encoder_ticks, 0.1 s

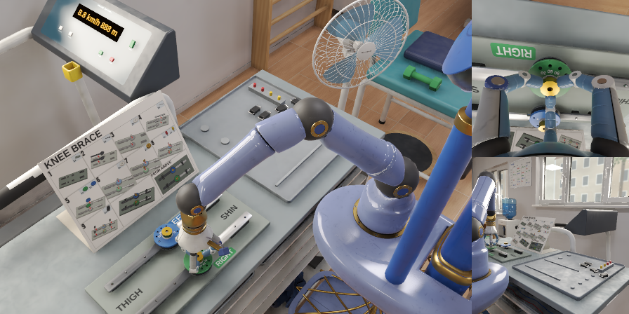R joints -45 43 16 83 -13 55 -1, 368 441 55, 0 0 -100, 42 91 0, 24, tips 0 -21 132, 18 10 132, -17 10 132. Torso joints 539. Base. Camera -133 888 1138, 44 -53 -72, -76 -65 1
1541,2537,2228,2997,1903,2677,2032,24,0,-21,132,18,10,132,-17,10,132,539,0,0,2048

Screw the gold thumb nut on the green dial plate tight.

1504,2531,2172,2997,1949,2672,2240,10,0,-17,130,11,7,129,-11,6,128,539,0,0,2048
